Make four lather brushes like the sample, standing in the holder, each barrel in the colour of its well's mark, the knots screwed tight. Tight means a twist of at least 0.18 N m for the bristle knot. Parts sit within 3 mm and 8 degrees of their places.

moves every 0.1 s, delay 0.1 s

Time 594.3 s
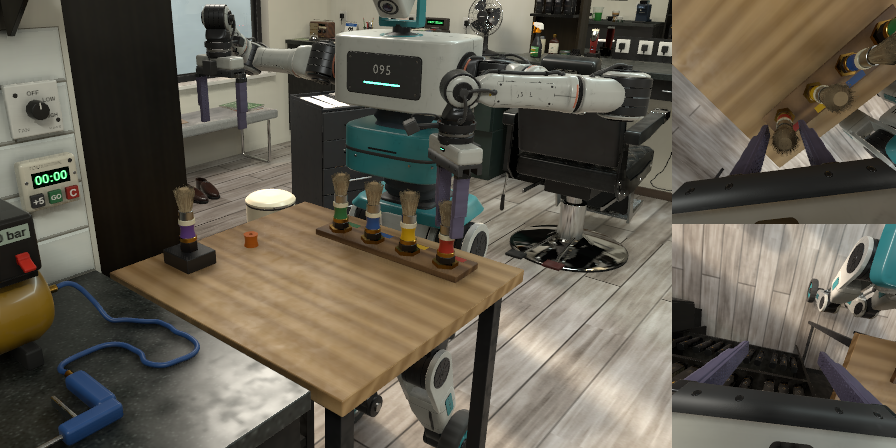C523 R426605656500600500579500439128e437570722 L554626524500600501471499596054e629562529

L499500500500468500500
L499500500500454500500
L500500500500448500500
L500500499500447500500e498497500
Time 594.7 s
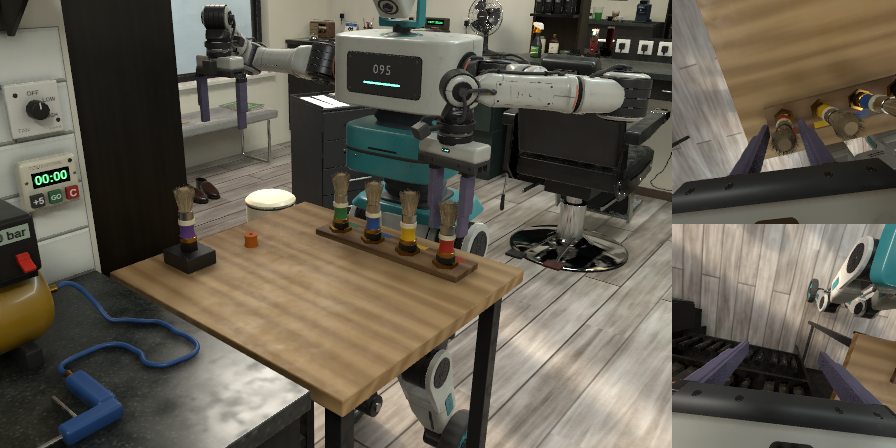C523 R426605656500600500579500439128e437570722 L554626524499600500433499574054e629563529

L500500499500447500500e499496500
L500500500500447500500e499498500
L500500501500447500500e500499500
L500500500500447500500e499499500
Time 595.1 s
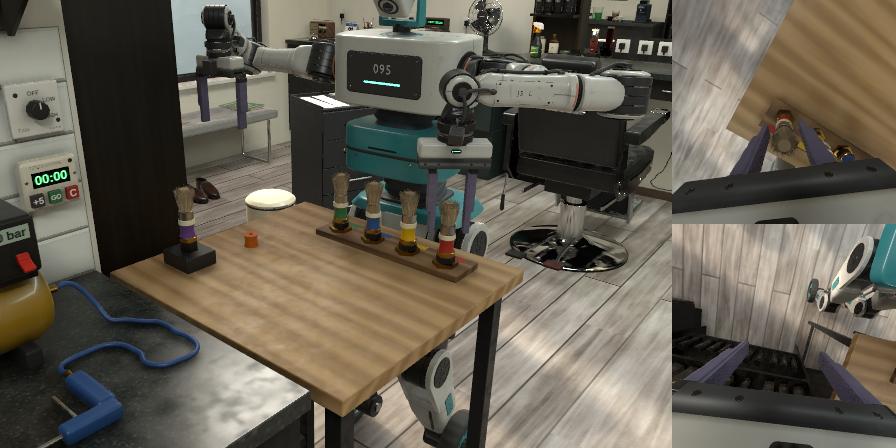C523 R427605656500600500579500439128e437570722 L553626524499600500400499492054e629562529

L500500500500447500500
L500500500500446500500
L500499500500446500500
L499500500500447500500
